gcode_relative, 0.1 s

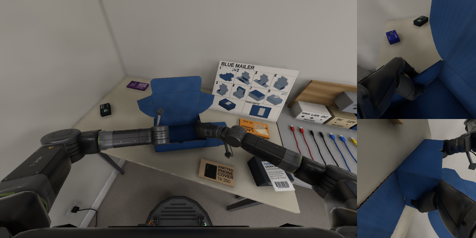R 494 -118 840, 81 10 -58, -13 99 -2, 0, tips 16 37 125, 26 49 125, 4 50 124, -13 48 122, -27 48 109. L 458 133 829, 47 -20 -86, -15 -98 15, 13, tips 19 -21 124, 21 -49 125, 5 -47 125, -13 -47 121, -27 -49 109. Base. Head 0 49. Camera 77 0 1411, 65 0 -76, 0 -100 0

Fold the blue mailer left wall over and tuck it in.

T2 G91 G1 X-1.4 Y0.0 Z0.2 A-0.4 B2.8 C0.0 S0.1
